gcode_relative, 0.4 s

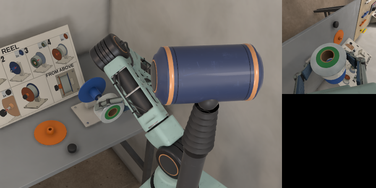R 482 -174 870, 67 34 -66, 21 77 60, 109. Base. Camera -378 739 2218, 43 -56 -71, -75 -66 7

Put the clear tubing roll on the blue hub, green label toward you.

G91 G1 X46.5 Y-11.3 Z-4.5 A0.0 B0.0 C0.0 S99.2
